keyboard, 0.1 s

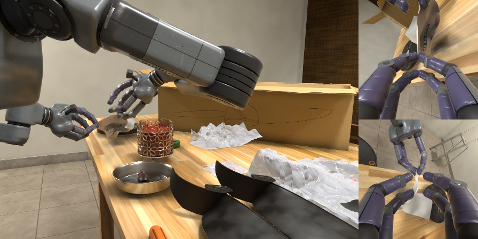R -228 154 1066, -79 57 22, -22 -61 76, 21, tips 22 -20 176, 22 20 176, -22 21 176, -22 -20 176. L -335 229 1089, 53 34 77, 27 80 -54, 0, tips 23 6 176, 22 -8 177, -22 -5 177, -22 7 177. Camera 296, 0 18 98, 100 0 0

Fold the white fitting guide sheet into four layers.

R> x1
